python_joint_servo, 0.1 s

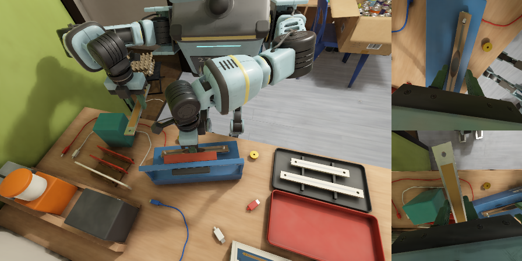R joints 142 53 -88 111 -71 103 -123, 455 -256 173, 0 -1 -100, -5 100 -1, 31. L joints 139 -3 -101 62 -69 88 -19, 561 -52 110, 0 0 -100, -99 -15 0, 42. Torso joints 343. Camera 841 56 624, -54 -17 -82, -14 98 -11
right.servo_j([2.487, 0.926, -1.544, 1.942, -1.245, 1.790, -2.141])
right.gripper.move(0.031)
left.servo_j([2.421, -0.047, -1.766, 1.074, -1.207, 1.538, -0.335])
left.gripper.move(0.042)
torso.move(0.343)

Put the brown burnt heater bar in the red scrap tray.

right.servo_j([2.487, 0.926, -1.544, 1.942, -1.245, 1.790, -2.140])
right.gripper.move(0.020)
left.servo_j([2.400, -0.066, -1.776, 1.042, -1.217, 1.527, -0.324])
